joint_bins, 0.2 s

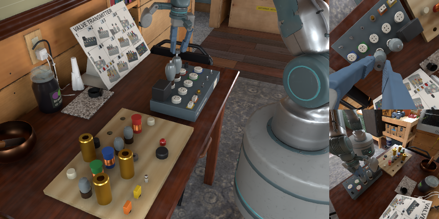R joints 22 37 93 6 48 16, 592 -203 193, 6 6 -100, 67 74 9, 24. Torso joints 184. Camera -32 693 696, 48 -64 -59, -80 -60 0

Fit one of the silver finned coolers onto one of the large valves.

127 128 128 128 128 129 46 128
